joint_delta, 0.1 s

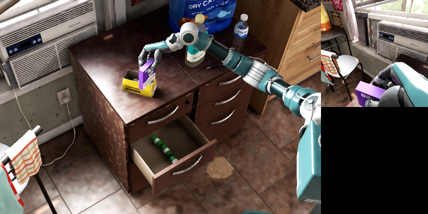R joints 47 48 -13 72 66 -67 28, 685 -375 543, 24 57 -79, 93 -35 3, 17, tips 15 31 125, 21 63 126, 4 62 125, -12 62 122, -27 60 109. Torso joints 605. Camera 450 763 1855, 9 -59 -80, -98 -18 3

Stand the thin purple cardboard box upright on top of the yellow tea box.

R603464478310536488322485t499516495i500490497m500496499r500498499l500499500
